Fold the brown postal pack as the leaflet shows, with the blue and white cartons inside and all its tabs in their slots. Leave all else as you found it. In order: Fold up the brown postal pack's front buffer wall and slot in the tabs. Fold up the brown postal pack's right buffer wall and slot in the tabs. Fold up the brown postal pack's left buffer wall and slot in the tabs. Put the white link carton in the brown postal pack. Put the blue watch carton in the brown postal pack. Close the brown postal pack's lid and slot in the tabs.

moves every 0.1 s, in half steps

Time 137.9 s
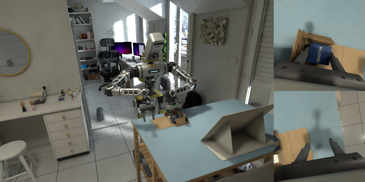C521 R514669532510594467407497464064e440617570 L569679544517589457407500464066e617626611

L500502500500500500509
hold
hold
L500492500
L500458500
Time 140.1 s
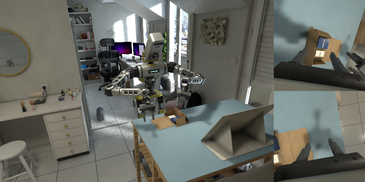C521 R514669532510594467407497464060e440617570 L579655557474589463414461467075e640623631

R506568500 L502558501502500501460
R506562500 L502552501500500500460
R504534501 L502528501498500499460
R502516501 L499518502500500500467
R500510500 L500518500
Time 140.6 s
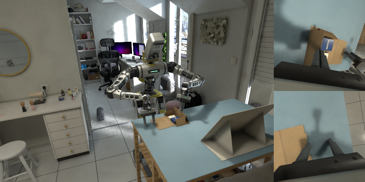C521 R516681532510594467407497464060e441622571 L580664557473589462414460467000e639627633

R504506501
R506504502
R508504503
R509500503
R509490503
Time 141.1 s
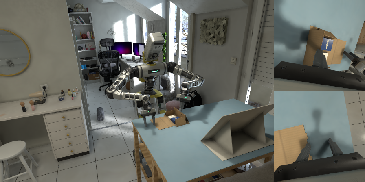C521 R516681532509594466407497465059e442622570 L579665556472588462415459467000e639627633

R512474502
R516458503
R519450506 L503522503
R527444509
R534440512
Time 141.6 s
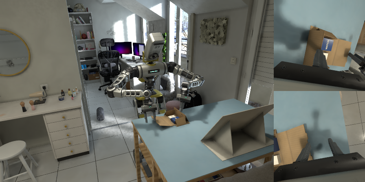C521 R518670533509594466407496465058e443619569 L579665556473588462415459467000e639627633

R544438515
R553442518501498496500
R564456522506498483500e529486484
R568472523512498470500
R564490522514500465500
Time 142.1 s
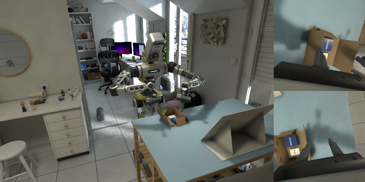C521 R531657538519594470407508464059e450615565 L579665556473588462415459467000e639627633

R561508521514500465500
R555528519512500464500
R551544517512500464500
R544550515512500464500
R540546512512500464500
